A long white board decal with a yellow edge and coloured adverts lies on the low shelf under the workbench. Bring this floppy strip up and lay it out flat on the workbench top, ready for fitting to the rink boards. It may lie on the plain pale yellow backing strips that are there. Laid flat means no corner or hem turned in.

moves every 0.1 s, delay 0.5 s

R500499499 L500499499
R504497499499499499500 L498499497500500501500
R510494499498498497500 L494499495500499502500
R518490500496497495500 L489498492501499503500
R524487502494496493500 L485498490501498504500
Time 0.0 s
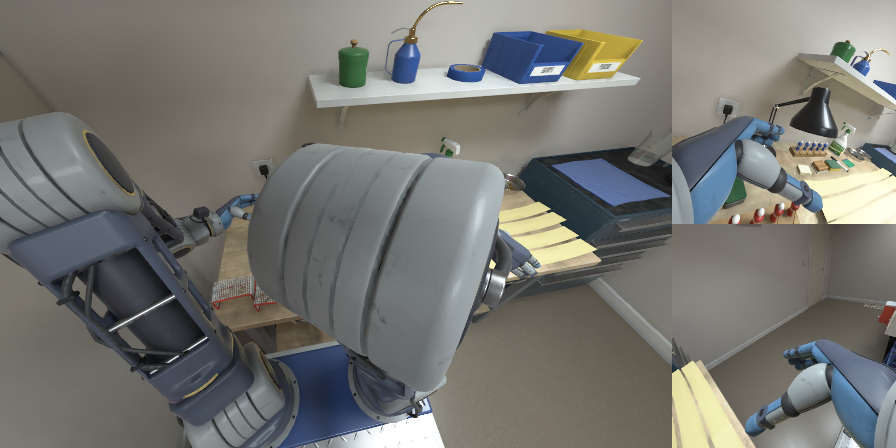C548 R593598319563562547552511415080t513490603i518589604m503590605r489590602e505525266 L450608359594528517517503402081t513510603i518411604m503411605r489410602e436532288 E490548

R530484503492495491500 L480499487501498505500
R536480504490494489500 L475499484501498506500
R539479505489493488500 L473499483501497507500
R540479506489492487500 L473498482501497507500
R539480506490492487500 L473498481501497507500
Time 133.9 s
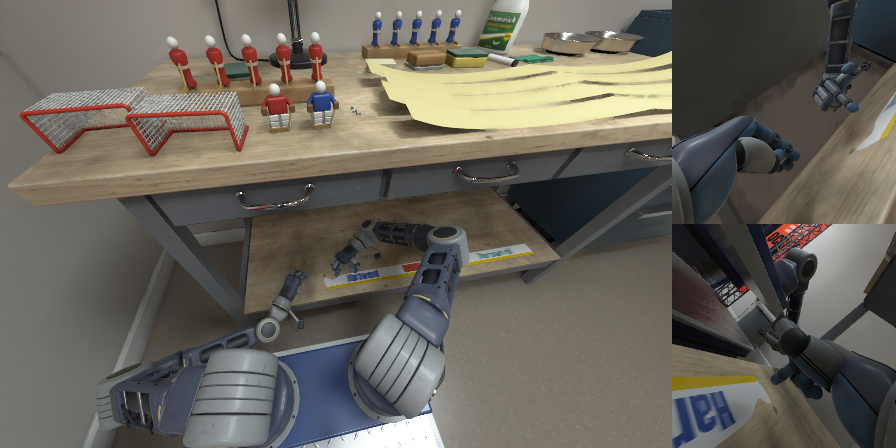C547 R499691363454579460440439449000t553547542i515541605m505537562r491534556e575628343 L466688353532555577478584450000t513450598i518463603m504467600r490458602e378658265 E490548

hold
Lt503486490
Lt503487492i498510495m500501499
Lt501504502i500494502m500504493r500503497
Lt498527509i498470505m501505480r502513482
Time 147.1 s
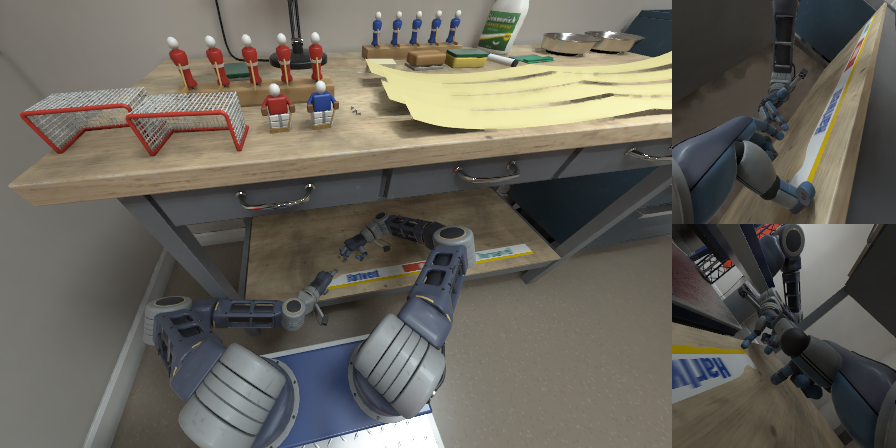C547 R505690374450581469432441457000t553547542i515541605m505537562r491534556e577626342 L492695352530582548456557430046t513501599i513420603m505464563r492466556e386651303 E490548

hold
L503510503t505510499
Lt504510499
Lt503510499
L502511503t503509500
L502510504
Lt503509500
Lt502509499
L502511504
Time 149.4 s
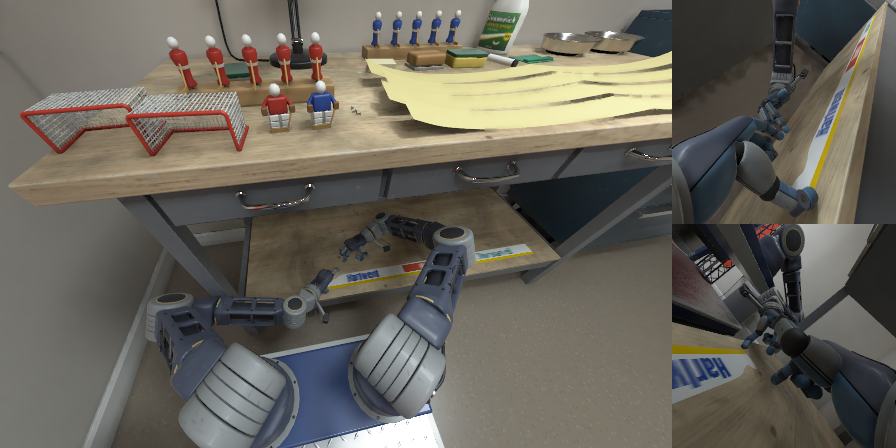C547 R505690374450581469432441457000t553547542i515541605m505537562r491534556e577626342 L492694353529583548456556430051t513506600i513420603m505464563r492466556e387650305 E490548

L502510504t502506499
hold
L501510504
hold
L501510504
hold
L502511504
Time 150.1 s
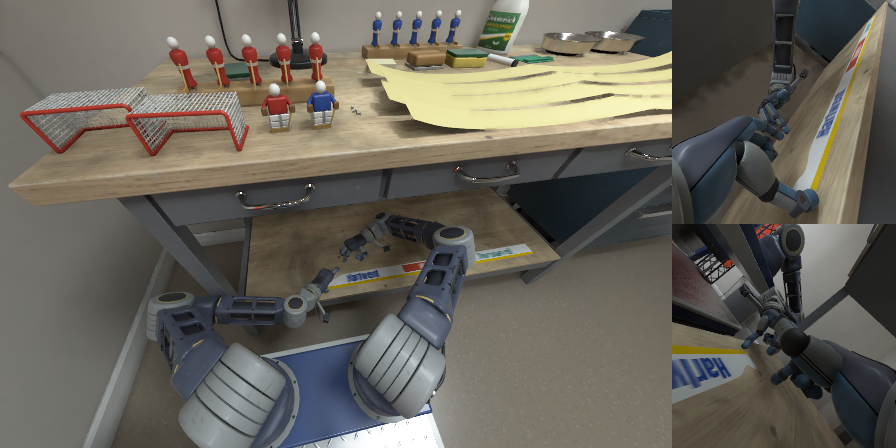C547 R505690374450581469432441457000t553547542i515541605m505537562r491534556e577626342 L493694354529583548456556430054t512508599i513420603m505464563r492466556e387650305 E490548

L502510505
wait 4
L501510504t503494501i500502498
L501508504t504492501
Lt504490501
Lt503493501
Lt501496500
L501504502t500498500
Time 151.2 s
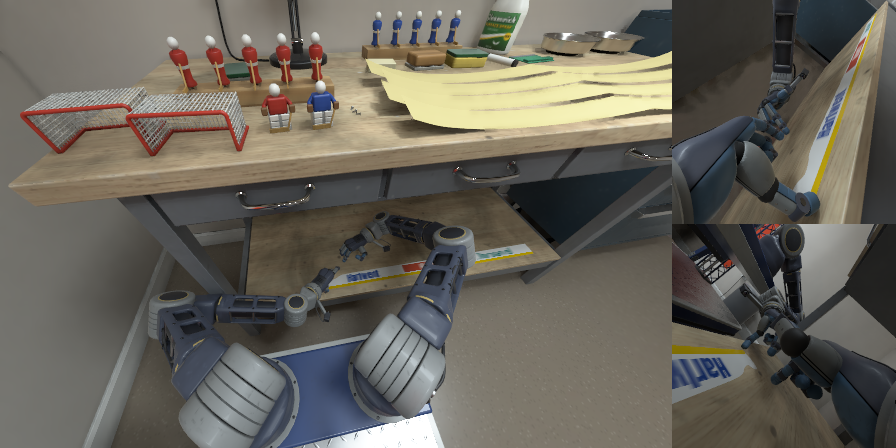C547 R505690374450581469432441457000t553547542i515541605m505537562r491534556e577626342 L493694354529583548456556430055t512510599i513421603m505464563r492466556e388650306 E490548

L501506502t499499500
L501506502t499500501
L501507503t499501501
Lt498502502
hold
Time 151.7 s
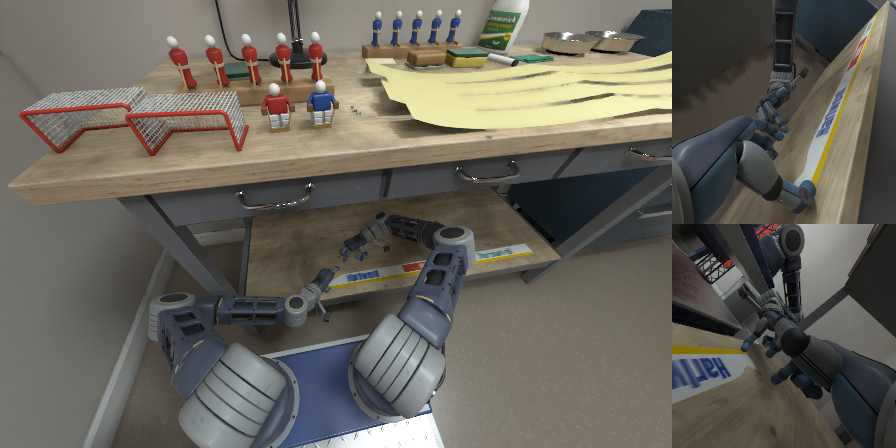C547 R505690374450581469432441457000t553547542i515541605m505537562r491534556e578626342 L493695355530582549457557431045t514500599i513422601m505464563r492466556e388651305 E490548

hold
L501502503t498502501e502503500
L500497501e500496504
L497490497t497502501e497487506
L495485494e495481507
L495487497t500499500e496483506
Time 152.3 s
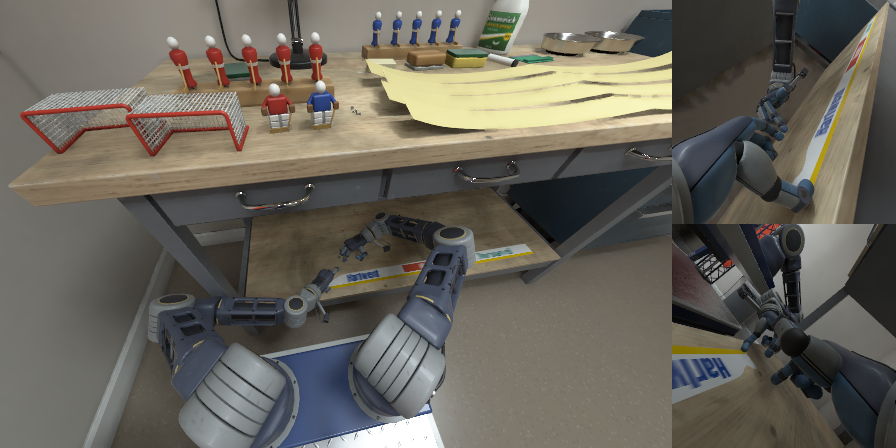C548 R505688371450581469431441457000t553547542i515541605m505537562r491534556e578624339 L494693352530582548456557430043t513498599i513422601m505464563r492466556e388649302 E490548

L500500498499500500500
L500501498499500500500
Lt501500500
hold
hold
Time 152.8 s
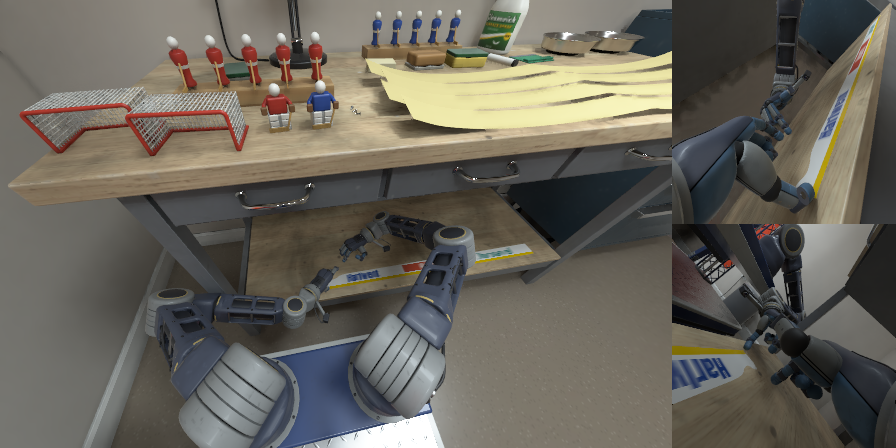C547 R505690374450581469432441457000t553547542i515541605m505537562r491534556e577626342 L493693354531581550457558431045t512500601i513422601m505464563r492466556e387648306 E490548

L498494497e499490506
L496489495e498480511
L496488499e498481510
R500499500 L500500500500500500500
hold
L500500500
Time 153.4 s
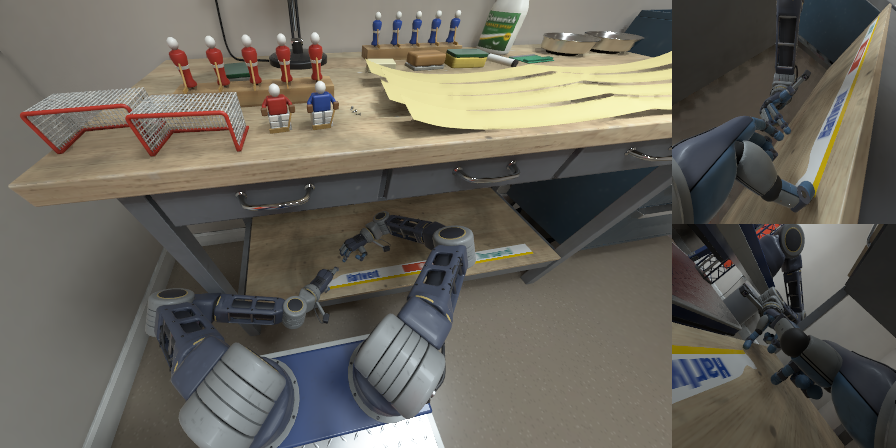C548 R505688371450581469431441457000t553547542i515541605m505537562r491534556e578624339 L493691350531582548457557430044t513500601i513422601m505464563r492466556e387645305 E490548

hold
hold
R500500500 Le499503497
Le499507493
Le498509490
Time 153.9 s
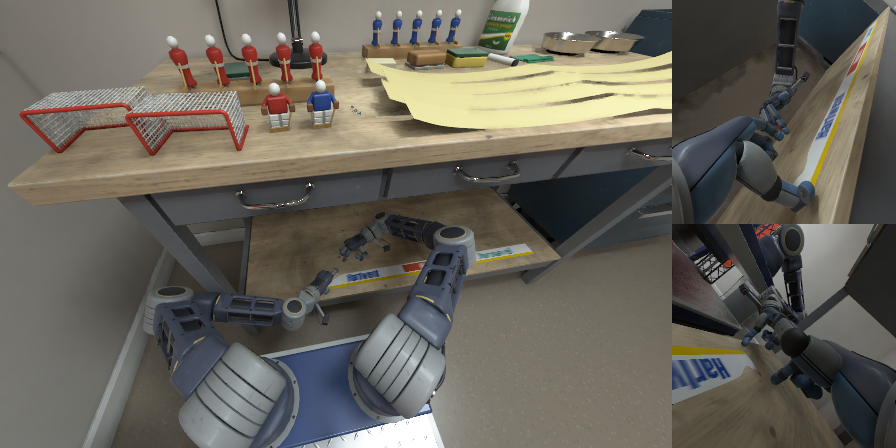C547 R505690374450581469431441457000t553547542i515541605m505537562r491534556e578626342 L493693352532582547458557430044t513500601i513422601m505464563r492466556e387646307 E490548

Le498508491
hold
hold
hold
hold
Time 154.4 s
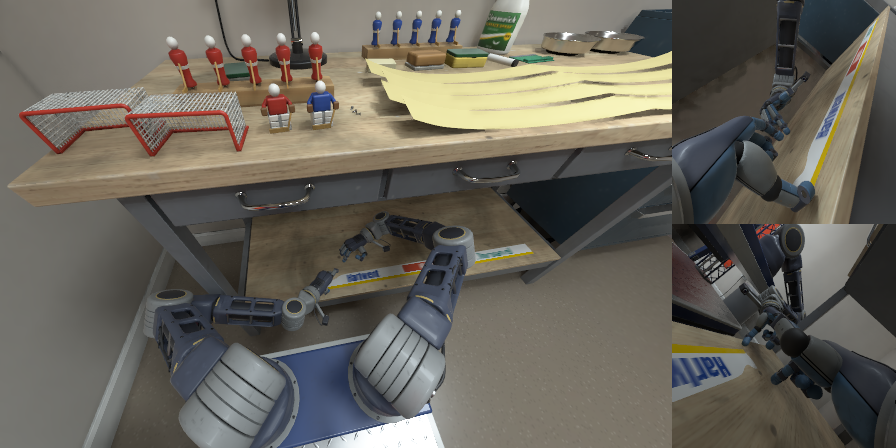C547 R505691374450581469432441457000t553547542i515541605m505537562r491534556e577627342 L492693352531582548458557430044t513500601i513422601m505464563r492466556e386649305 E490548

L491498499503499499500t500496496i500505494e495496494
L481496500507497497500t500495494e489492488
L470494500511495495500t500495494i500505494e484490479
L462493500514493493500t500496495i500504495e481489474
L458492500516493493500t500496495i500505496e482491470
L460493499516493493500t500496497i500504498e484498465
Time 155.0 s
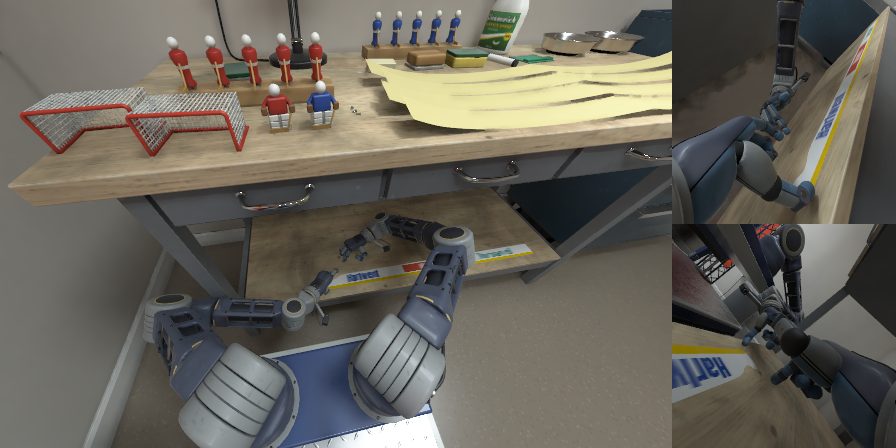C548 R505688371450581469431441457000t553547542i515541605m505537562r491534556e578624339 L493691349532582548458558430044t513499600i513422601m505464563r492466556e386647301 E490548

R500499499 L467494499513495494500t500494498i500504500
L477496499509496496500i500505500
L488497499505498498500t501496500i501505500
Lt501495500i501505500
L499499500i501505500
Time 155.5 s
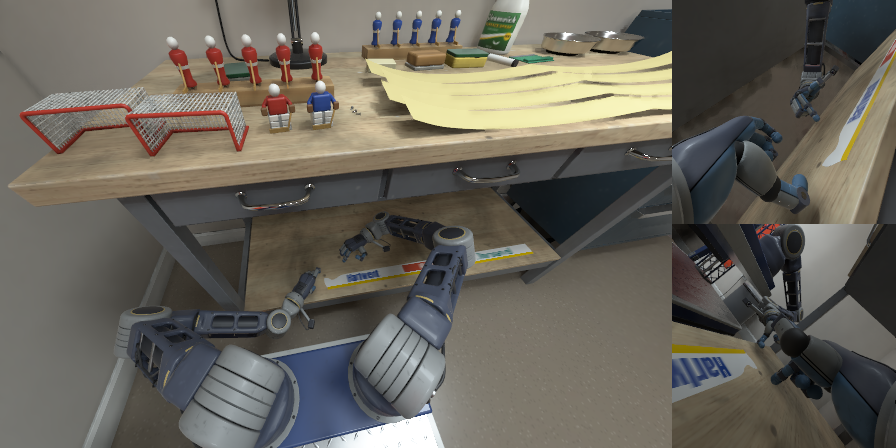C548 R505688371450581469431441457000t553547542i515541605m505537562r491534556e578624339 L474687350533565569472576442032t513492592i513431592m505464563r492466556e377642286 E490548

Li500505500
Li500505500
Lt500498500i500505500
Lt500497500i500505500
Lt501496500i501505500
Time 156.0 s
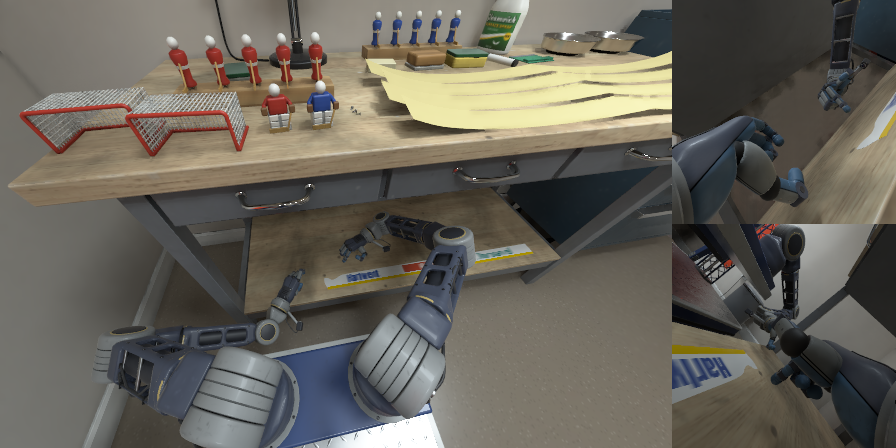C547 R505691373450581469432441457000t553547542i515541605m505537562r491534556e577627342 L465688352533554577479584450021t514485591i514438592m505464563r492466556e375645282 E490548

Lt501496500i501505500
Lt501496500i501505500
Lt500496500i500505500
Lt500496500i500505500
Lt500496500i501505500
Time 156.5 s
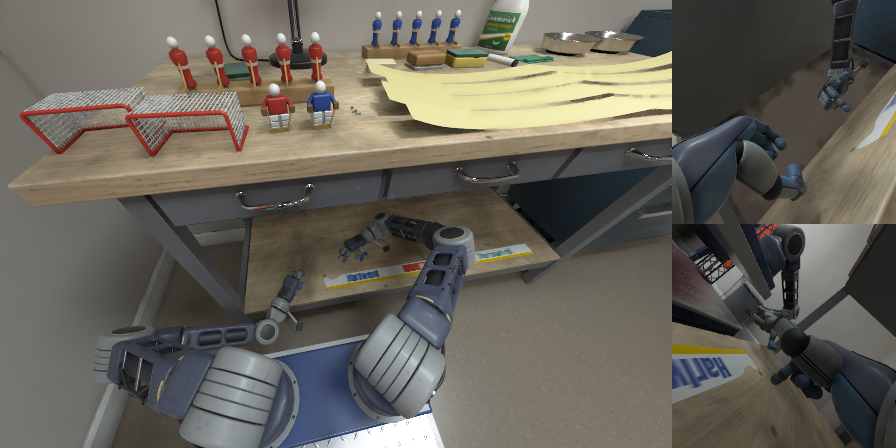C547 R505691373450581469432441457000t553547542i515541605m505537562r491534556e577627342 L465688352533554577479584450014t514481591i515446592m505464563r492466556e375645282 E490548

Ri500501500 Lt500496499i501505499
Rt507498510i499509502 Lt500496499
Rt511489530i498524504 Lt500496500
Rt502472548i498540501 Lt500496500i500501500
Rt474455551i499538497 Lt500496500
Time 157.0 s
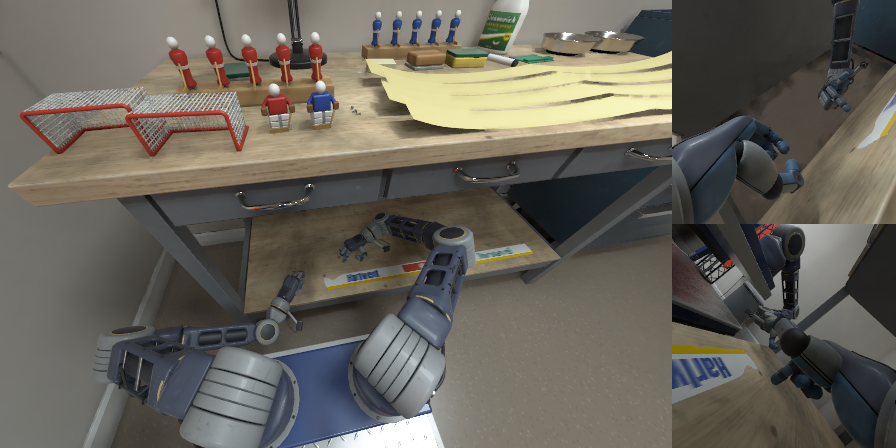C547 R505691373450581469432441457000t553547542i515541605m505537562r491534556e577627342 L465688352533554577479584450004t515475591i515453592m505464563r492466556e375645282 E490548

Rt451453534 Lt500495500
Ri500512497 Lt500495500
Rt476485501i500506498 Lt500497500
Rt490495499 Lt500498498i500503498m500500498r500500498
Rt495498499 Lt501497497i501505497m500500497
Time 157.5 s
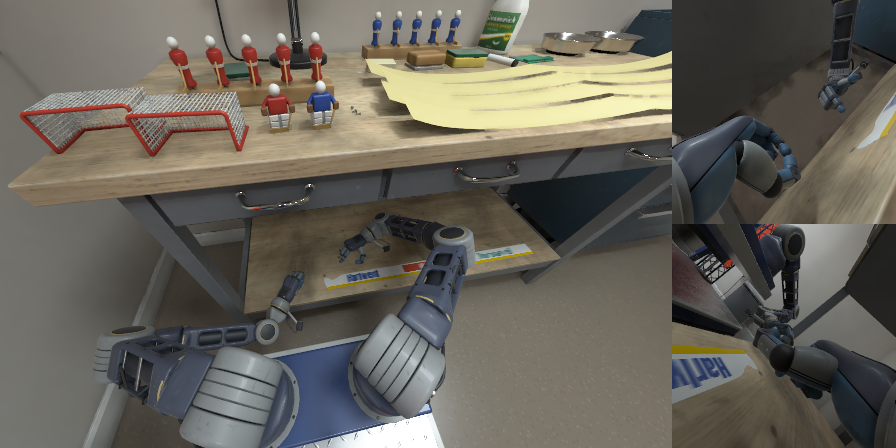C547 R505691373450581469432441457011t563530579i512571608m505537562r491534556e577627342 L465688352533554577479584450000t515469591i516457591m505464563r492466556e375645282 E490548

Lt501491494i502510494r500500497
R500499500 Lt503485490i504515489m500500497
R497498501501501501500 Lt503481487i504517486m500500497r500500498
R492496502502503502500 Lt504481486r500500498
R486494503502505503500e500497501 Lm500500497r500500498
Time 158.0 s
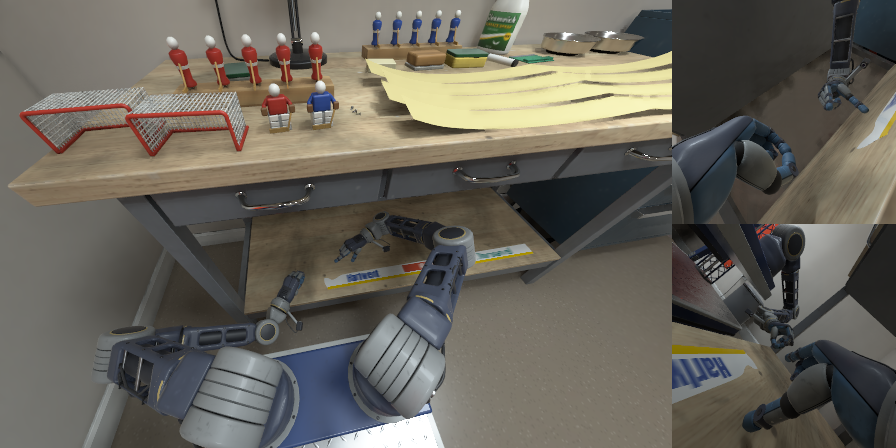C547 R505691373450581469432441457059t515490603i512587605m505537562r491534556e577627342 L465688352533554577479584450000t514466591i516457592m505463562r492466555e375645282 E490548

R481492505503508504500e500495502 Lt504481486r500500498
R477490506504510505500e501495501 Lm500500497r500500498
R475489507504511505500e503495498 Lr500500498
R473488508504513505500e503494498 Lm500500498r500500498
R471486509503515504500e503494498 Lm500499498r500499498
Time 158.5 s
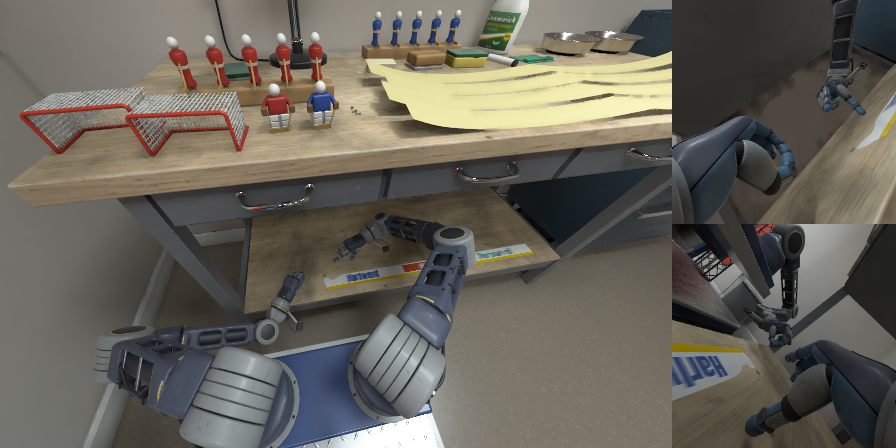C547 R502690374448580471431441458059t513490603i512587605m505537562r491534556e578626342 L465688352533554577479584450000t514466590i516458591m506463558r492466552e375645282 E490548

R471486509502517503500e503492499
R473487507502518502500e504492498
R476489506501518500500e504491498 Lr500499499
R480491504499518497500e505490497
R484496500498518494500e505491497
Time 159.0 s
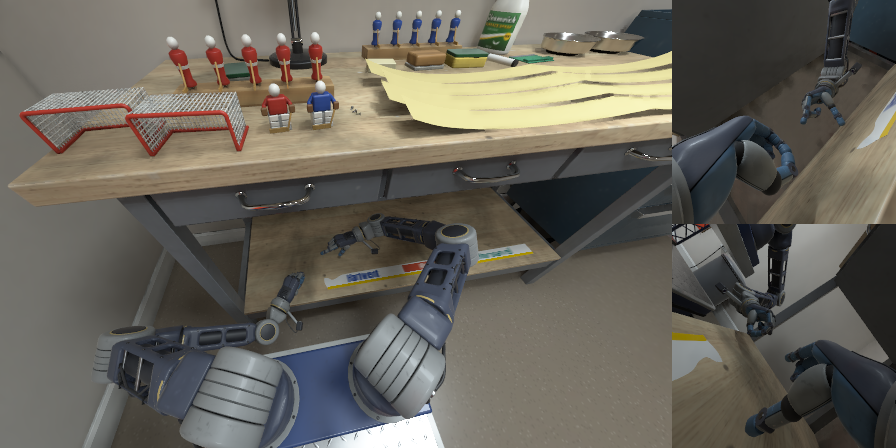C547 R487684379437577490428437470060t513490603i512587604m505537562r491534556e579623341 L465688352533554577479584450000t514466590i516458591m506463554r492466548e375645282 E490548

R488499496497518492500e503490498 Lr500499500
R493504491496517490500e503489498
R499508486494515487500
R503512480493512485500
R507512476493510484500
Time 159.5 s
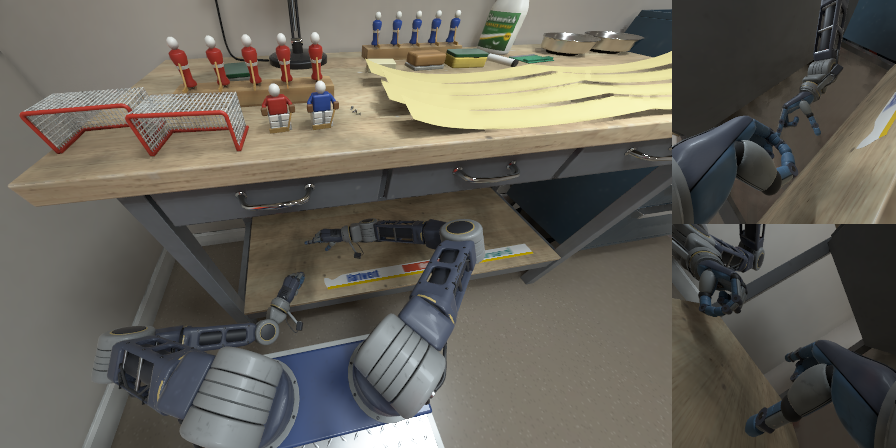C547 R475679383438578509421439493060t513490603i512587604m505537562r491534556e581618340 L465688352533554577479584450000t514466590i516458591m506462553r492465547e375645282 E490548

R511513472493508482500e503490498
R515513469492506482500e502492498 Le500500500
R517512467492503482500e502492498
R518510468493502483500e501491499
R518507470494501484500e499490500
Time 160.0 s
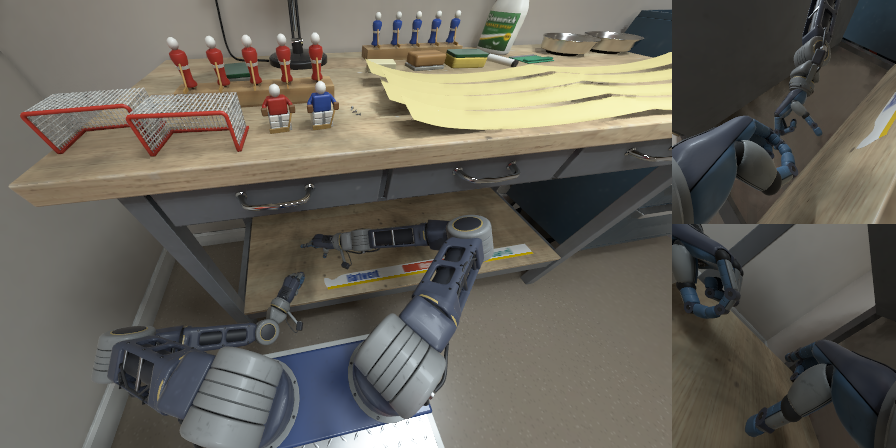C548 R475682374461591515411458521060t513490603i512587604m505537562r491534556e583610337 L466686350533554577479584450000t514466590i516458591m506462553r492464547e375643280 E490548

R517505473494500486500e499492500
R514504476495499489500e499495500
R511502482497499492500e499496500
R508501488498499494500e499499500
R504500493
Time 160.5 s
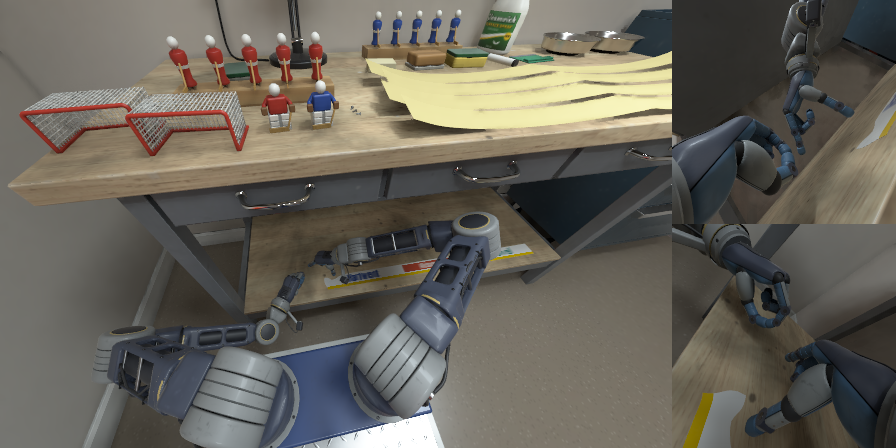C547 R484691359493600504406492532060t513490603i512587604m505537562r491534556e584608338 L465687352533554577479584450000t514466590i516458591m506462553r492464547e375645282 E490548

R501499497499500499500
hold
hold
hold
hold
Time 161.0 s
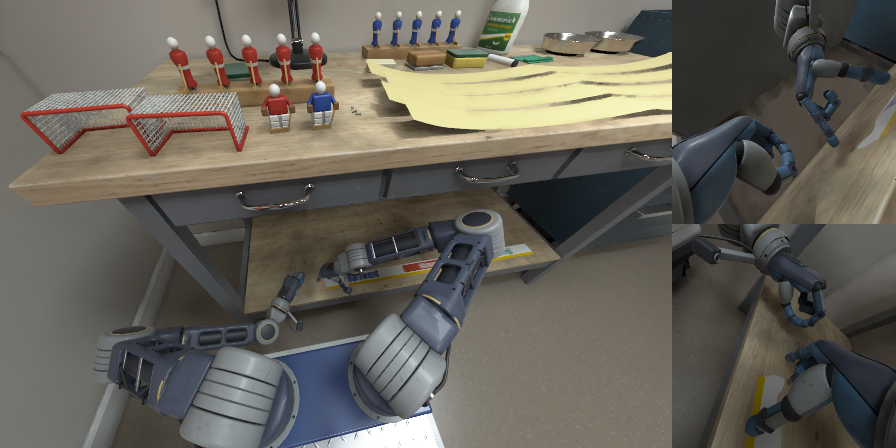C548 R491690347510600497405510531060t513490603i512587604m505537562r491534556e585605335 L466685350533554577479584450000t514466590i516458591m506462553r492464547e375643280 E490548

R500502500t500505501i500494501
R500504500t500511498i500488494
R499507500t500515492i500488491
R499509500t500510493i501492488
R500510500t500505494i500499494
R500509500t500503499i500499500e500512500
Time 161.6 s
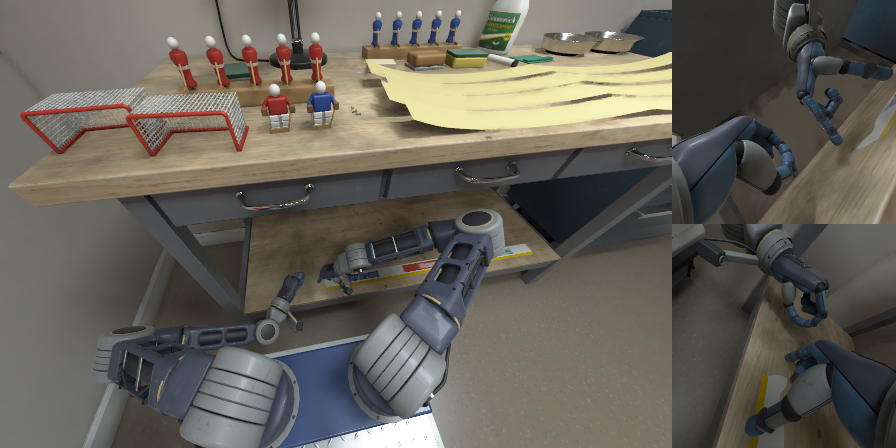C548 R491691346510599497405511531055t513492603i512583606m505537562r491534556e584605335 L466685350533554577479584450000t514466590i516458591m506462553r492464547e375643280 E490548

R499507500t500508498i500494500m500500498r500500498e502511499
R499505500t500501498i500500499m501500500r501500500
R500503500m500500501
Rm500500501r500500501
hold
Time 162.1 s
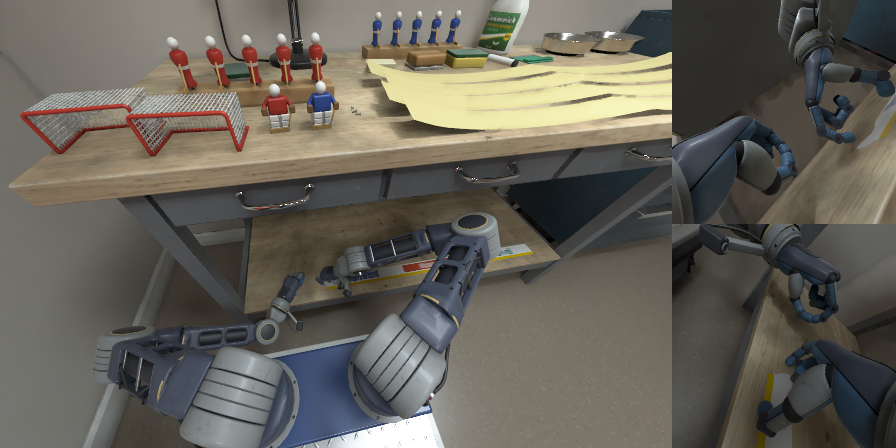C548 R491696346510599497405510531037t513505596i513573596m505537562r491534556e584610336 L466685350533554577479584450000t514466590i516458591m506462553r492464547e375643280 E490548

hold
R500500500
R501502500
R501503500
R501504500
R500504499
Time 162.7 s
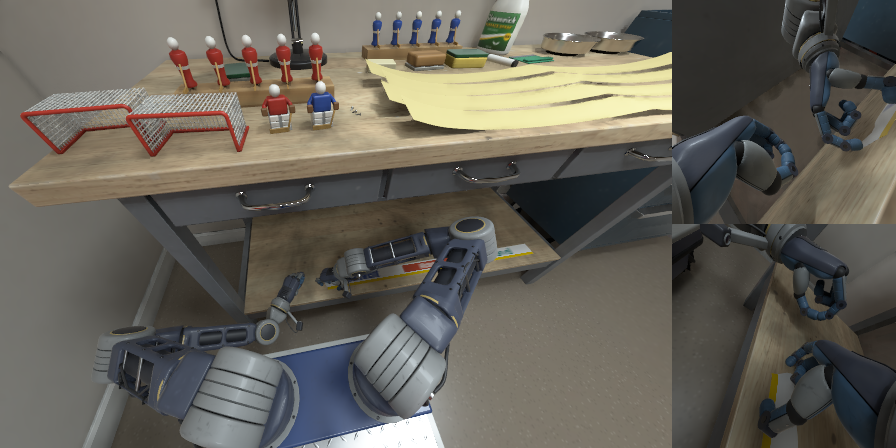C548 R491697346510599497405510531035t513506594i513573595m505537562r492534556e584612336 L466686350533554577479584450000t514466590i516458591m506462553r492464547e375643280 E490548

R501504499
R501505499
R502504499
hold
Ri500500502
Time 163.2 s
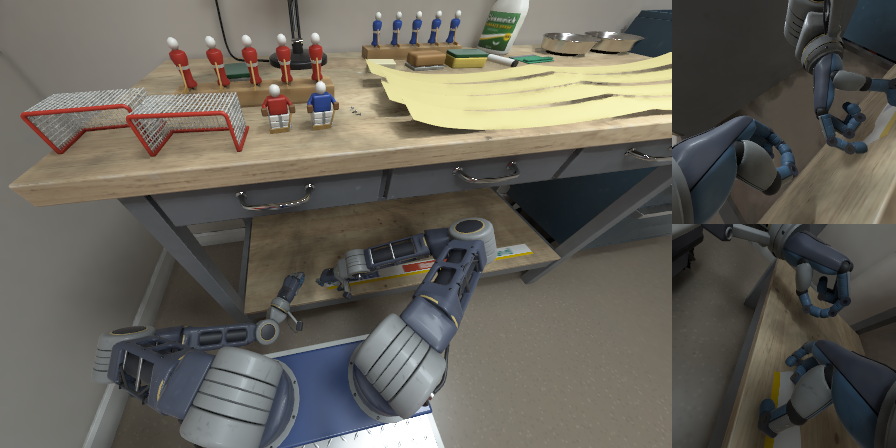C548 R491699347510599497405510531035t513506594i513572594m505537562r491534556e584613336 L466685350533554577479584450000t514466590i516458591m506462553r492464547e375643280 E490548

R502504498
Ri500500503
hold
R502504499
hold
Ri501500503
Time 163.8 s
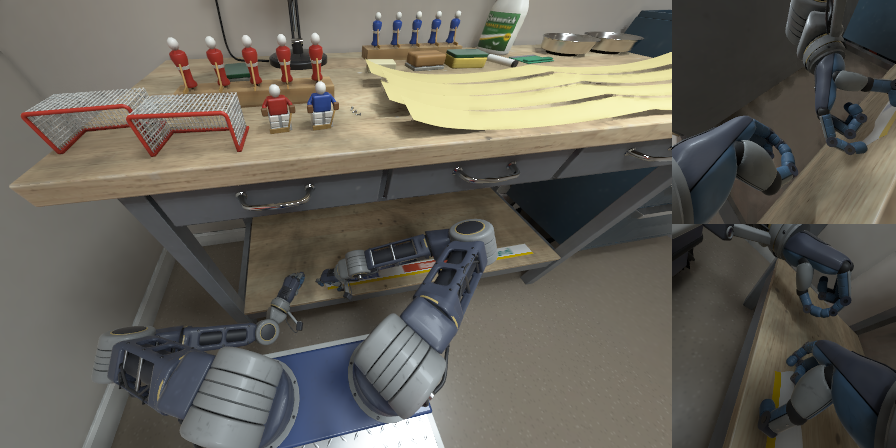C548 R491699347509600497405509531036t513506594i512573593m505537562r491534556e584613335 L466686350533554577479584450000t514466590i516458591m506462553r492464547e375643280 E490548

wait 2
R503504498
Ri501499503
R503505498
R504505498i501498502
hold
R504505498
hold
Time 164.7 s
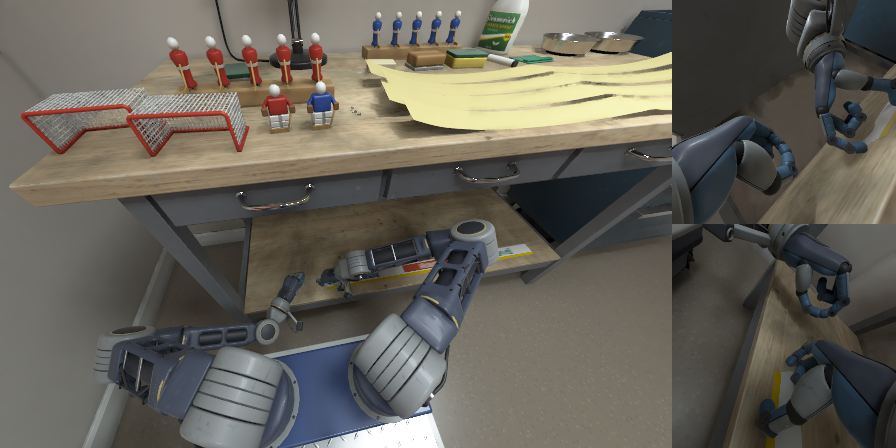C548 R492699346508600497405508531036t513506594i512574595m505537562r491534556e585613335 L466686350533554577479584450000t514466590i516458591m506462553r492464547e375643280 E490548

R504505498i502495501
hold
R504505498i502494501
R504505498i502493501
R505505498i501493501
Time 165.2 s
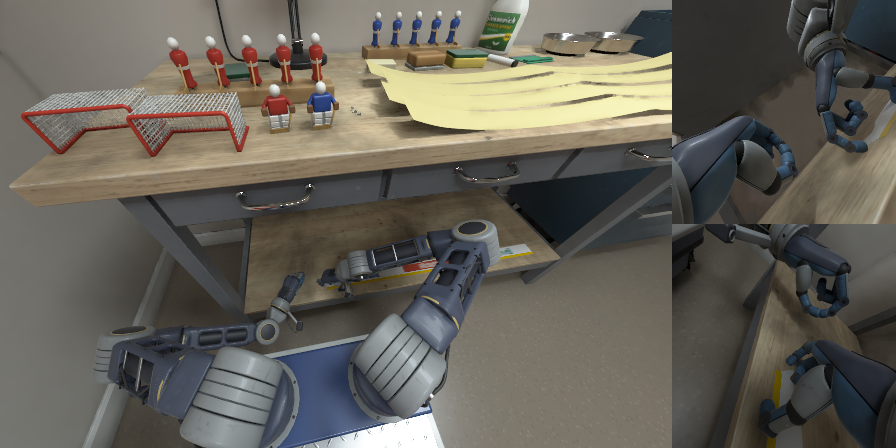C548 R492699346508600497405508531037t513506594i512576595m505537562r491534556e585613334 L466686350533554577479584450000t514466590i516458591m506462553r492464547e375643280 E490548

Ri501493501
hold
R504505499
Ri501494501
Ri500494502
R504505499
hold
R504505499i500495501
R504505499499500498500
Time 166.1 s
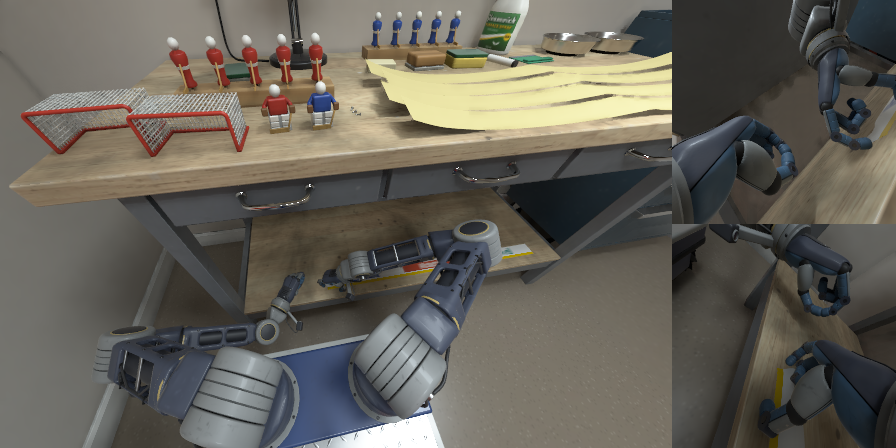C548 R493699346508600497405508531035t513506594i513572594m505537562r491534556e586612334 L466686350533554577479584450000t514466590i516458591m506462553r492464547e375643280 E490548

R504505499498500498500
R503506500497500499500
R503506500496500499500
R503505500496500499500
R503505500496500499500i500497502
R503506499497501499500
R503506499497501499500
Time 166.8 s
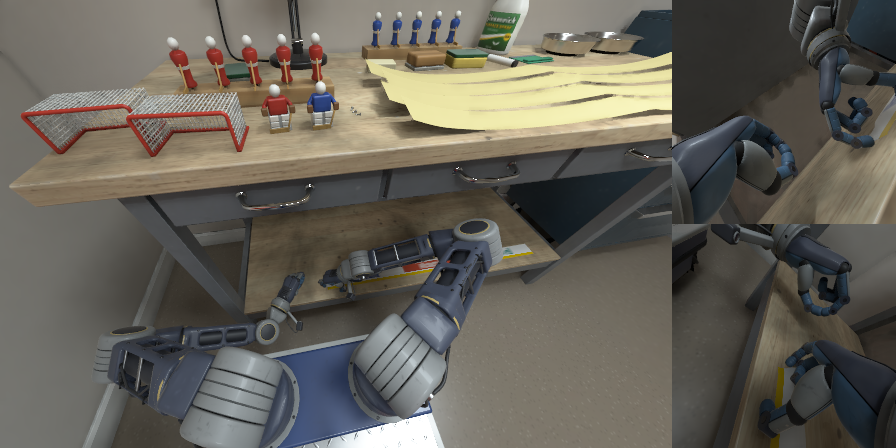C548 R493699346507600495405508530035t513506594i513571594m505537562r491534556e586611334 L466686350533554577479584450000t514466590i516458591m506462553r492464547e375643280 E490548

R504505500496500498500i500498503
R504505500496500498500i500499503
R503506500497500498500
R503506499
R504506499499500498500i500500502
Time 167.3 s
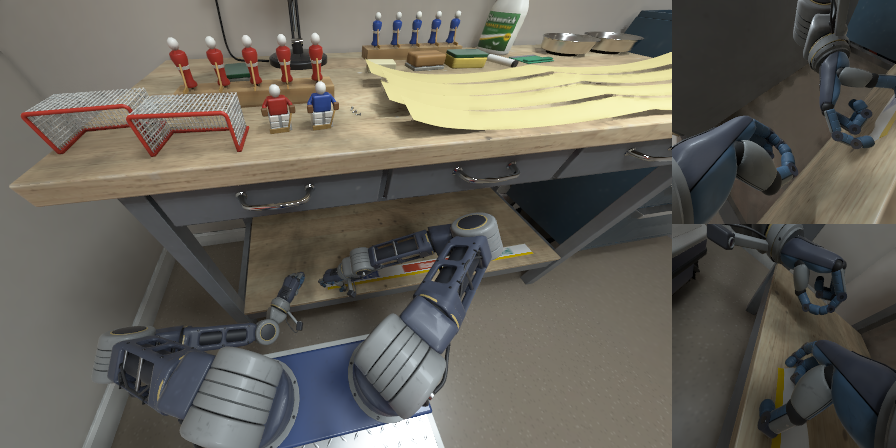C548 R493699346505599490405508530035t513506594i513571594m505537562r491534556e584608336 L466686350533554577479584450000t514466590i516458591m506462553r492464547e375643280 E490548

hold
Ri500501502
Ri499501502
R503507499
hold
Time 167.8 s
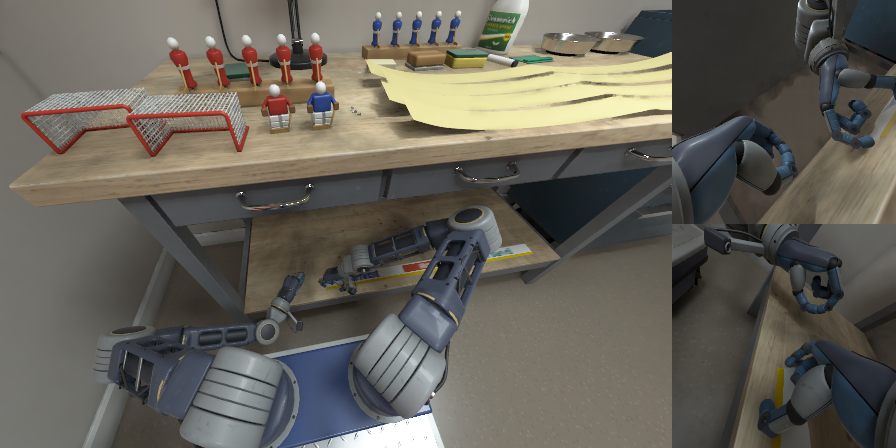C548 R493699346504599486405508529035t513506594i513571595m505537562r491534556e582604337 L466686350533554577479584450000t514466590i516458591m506462553r492464547e375643280 E490548

R504507498i499501503
Ri499502503
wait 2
R504508499i499502503
hold
R504507499
hold
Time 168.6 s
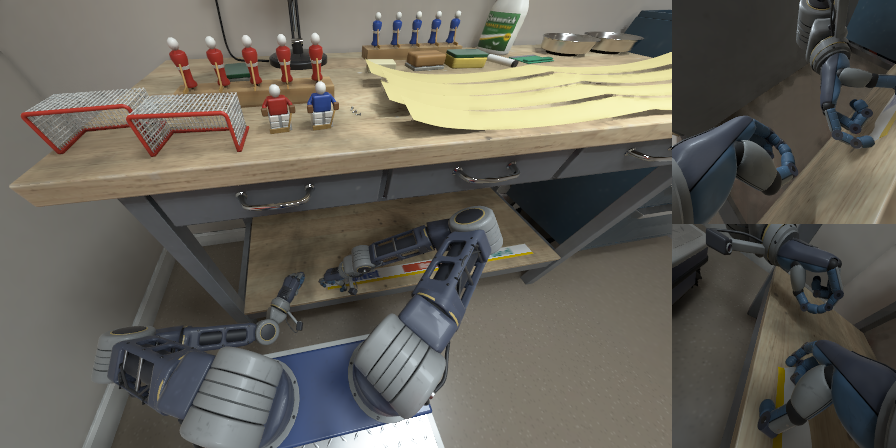C548 R493699346503599486405507529035t513506594i513572594m505537562r491534556e582604337 L466686350533554577479584450000t514466590i516458591m506462553r492464547e375643280 E490548

R504507499
hold
hold
R504508499
R504507499
hold
R504507499
Ri499500503
Ri499499503
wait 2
Ri499498503
R504507499
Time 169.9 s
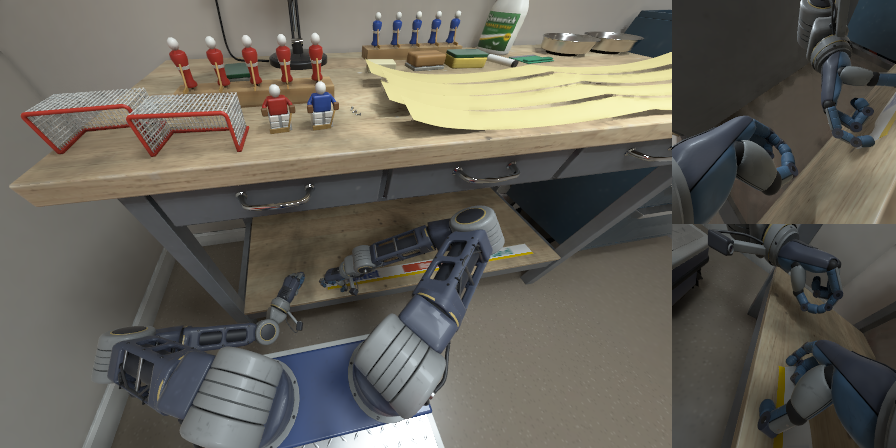C548 R494699346503599486405507529036t513506594i512574595m505537562r491534556e583603337 L466686350533554577479584450000t514466590i516458591m506462553r492464547e375643280 E490548

hold
Ri500497502
R504507499
Ri500496502
R505507499
Ri500495502
Ri500494502
hold
R505508499i500493501
Ri500492501
R505507498
Ri500491502
Ri500491502
R505507499i500490502
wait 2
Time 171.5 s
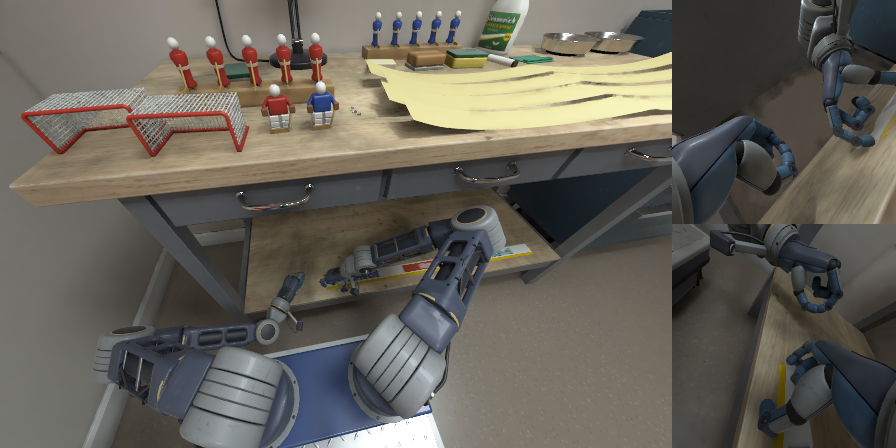C548 R495699345503599486405507529037t513506594i512575594m505537562r491534556e583603336 L466686350533554577479584450000t514466590i516458591m506462553r492464547e375643280 E490548

Ri501490501
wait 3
Ri501490501
R506507498
Ri501489501
hold
R506508498
hold
Ri501488501
R506507498i501487501
hold
R506508498
R507508498i501486501
hold
hold
Ri502485500
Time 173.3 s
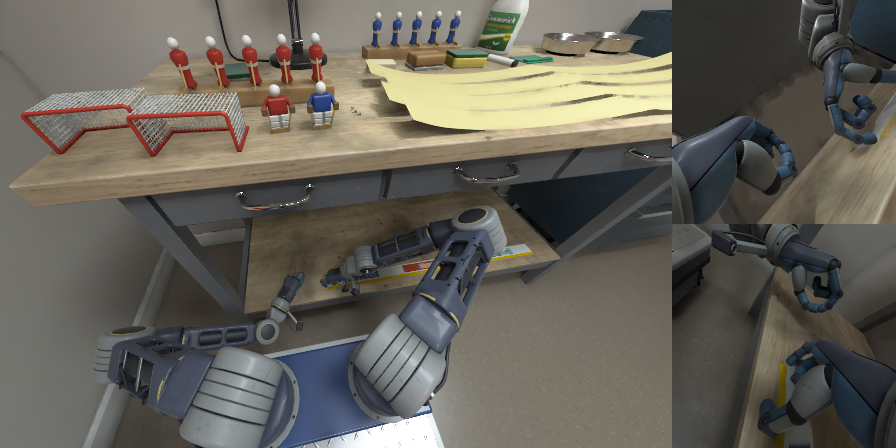C548 R495699345503599486405507529037t513506594i512574595m505537562r491534556e583603336 L466686350533554577479584450000t514466590i516458591m506462553r492464547e375643280 E490548

R507508498i502484500
hold
Ri501483500
Ri501483499
Ri501482499
hold
Ri502482499
R508508498i502481499
Re503507498
Re509517493
Re515528488
Ri502481499e515530486
Re512528487
hold
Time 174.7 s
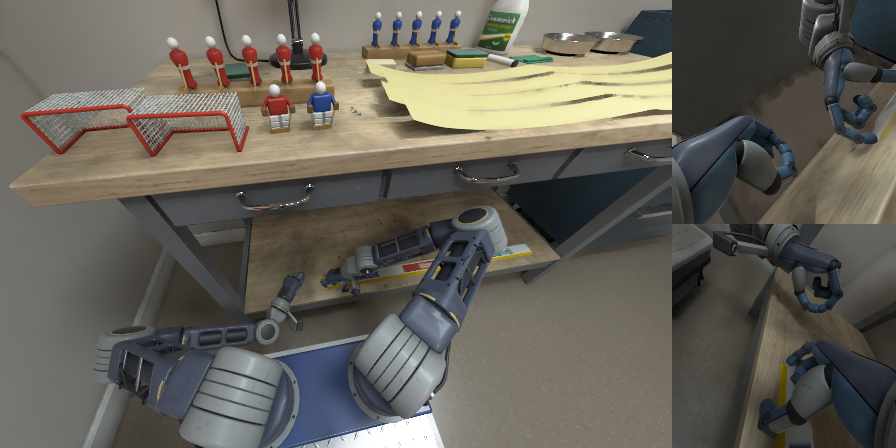C548 R495699345503599486404507529036t513506594i512574595m505537562r491534556e584603335 L466686350533554577479584450000t514466590i516458591m506462553r492464547e375643280 E490548

Ri502486499
Ri502487499
hold
Ri501488500
R505506498i501489500
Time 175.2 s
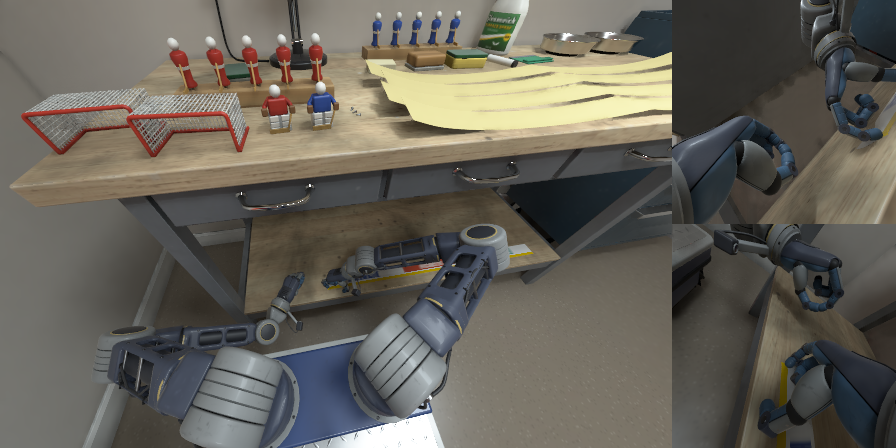C548 R496700345503599486405507529034t513506594i513569594m505537562r491534556e590615329 L466686350533554577479584450000t514466590i516458591m506462553r492464547e375643280 E490548

R503502498i501490500
R502498499e496488506
R501493499i501491500e494482508
R498488500i499503501e492482507
Ri499510501e496489504
R499497500i499511500
hold
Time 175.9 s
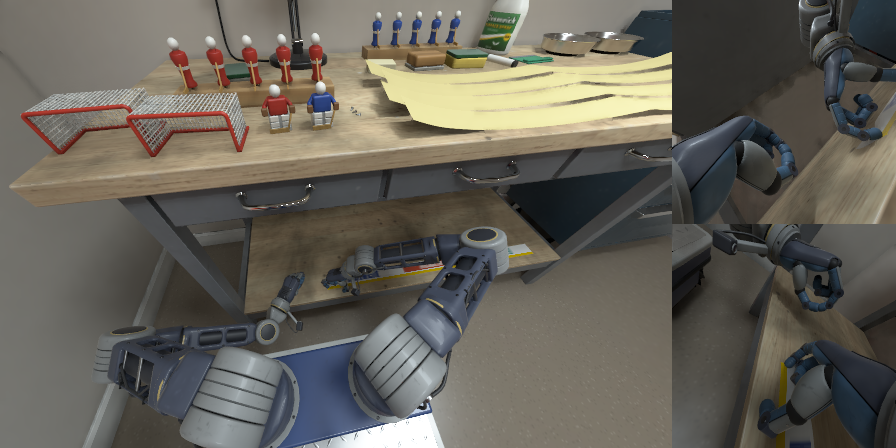C548 R496699345505599485405509529031t513506594i514562594m505537562r491534556e589613330 L466686350533554577479584450000t514466590i516458591m506462553r492464547e375643280 E490548

hold
hold
Ri500501500
Rt505504502i500505501m500500502
Rt528518502i501518502m499503518r500499508
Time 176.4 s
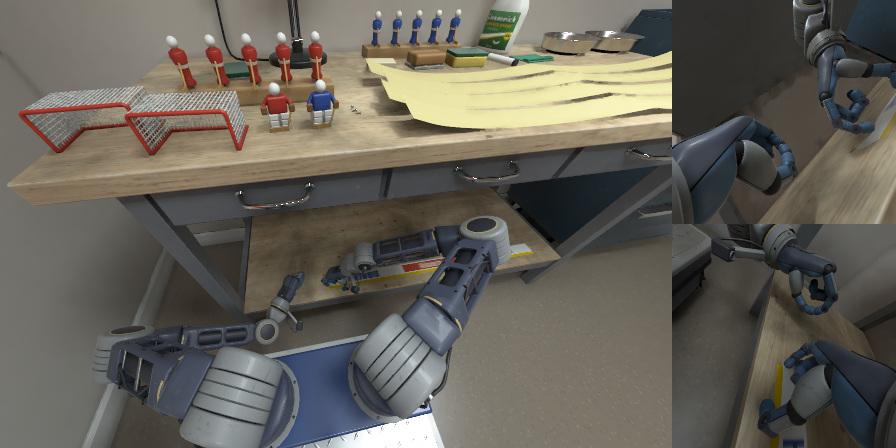C547 R495698347506599485405510529035t513506594i513571595m505537562r491534556e587610335 L465687352533554577479584450000t514466590i516458591m506462553r492464547e374645282 E490548

Rt543537494i504535496m498532541r499510532
Rt541554480i506539488m498577531r495548544
Rt516561468i507528486m499584507r494582521
Rt494549470i506514490m500559486r495573498
Rt489528481i504506495m500541483r498541485
Rt491510494i501497503m500509493
Rt495494506i494476519m499477511r501491506
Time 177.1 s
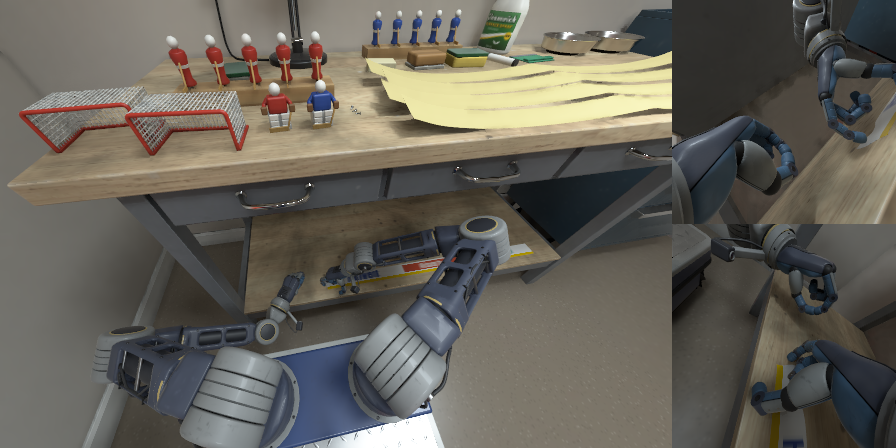C547 R495698347506599485405510529033t548528595i515598595m504550595r491535577e587610335 L465687352533554577479584450000t514466590i516458591m506462553r492464547e375645282 E490548

Rt490480512i492448525m500433507r502453513
Rt482468511i494431517m501421480r505424490
R501500499t472462500i498444505m502440462r505433463
Rt477472494m501475467r504464460
Rt485482496m501495486
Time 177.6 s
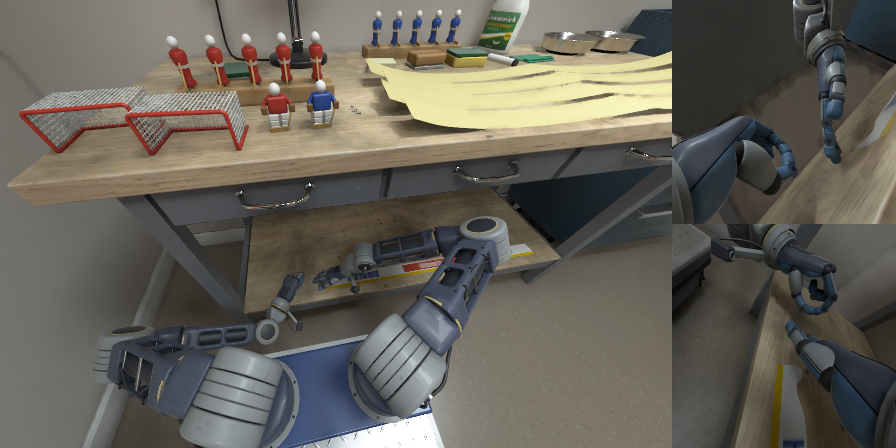C547 R495698347506599485405510529022t552585562i521617585m503622592r486616587e587610335 L465687352533554577479584450000t514466590i516458591m506462553r492464547e375645282 E490548

Rt493492498i501495498m500498494
Ri500497499m500499495r500500495
R500499501i500499500
R498499503501501501500t498499498i500499500
R496498507503502503500e500501500
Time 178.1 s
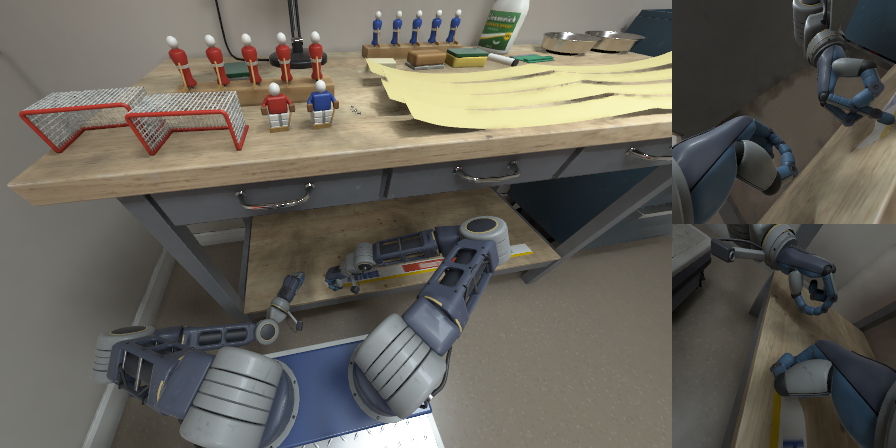C547 R495698347506599485405510529000t524543570i514545606m505538568r491534563e587610335 L465687352533554577479584450000t514466590i516458591m506462553r492464547e375645282 E490548

R495496511505502504500r500500499e502500499
R493495516506503506500e501503499
R491493519508503508500e502504498
R490491521509503509500e503502498
R488488522509503511500e503503498
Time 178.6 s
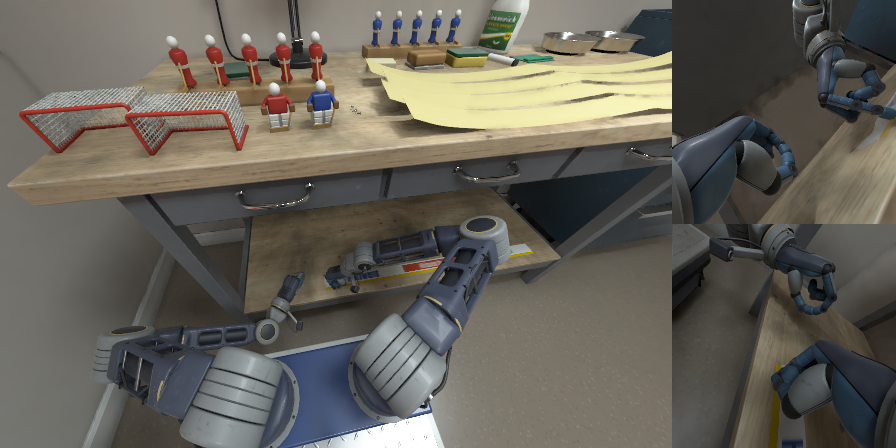C547 R494698348505599486405509530000t518538568i514541605m505536562r491534556e587610335 L465687352533554577479584450000t514466590i516458591m506462553r492464547e375645282 E490548

R487485522509501513500e503505498
R487484520510500513500e504506497
R488482518510499513500e503506497
R488481514509496514500e503507496
R490482510508494513500e504506496
